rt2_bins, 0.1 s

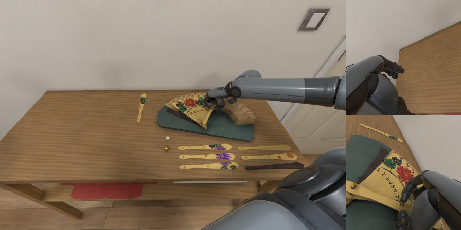R 527 -433 54, 0 0 -100, 93 37 0, 6, tips 17 30 107, 25 60 109, 6 44 69, -13 42 61. L 516 319 295, 0 0 -100, -100 0 0, 96, tips 17 13 122, 29 -106 123, 6 -107 125, -18 -107 121. Base. Head -25 46. Camera 123 -34 559, 63 -29 -72, -42 -91 0

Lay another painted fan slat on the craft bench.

0 128 128 128 128 128 128 246 128 128 128 128 128 128 128 128 128 128 128 128 128 128 128 128 128 128 0 128 128 128 128 128 128 128 128 128 128 128 128 128 128 128 128 128
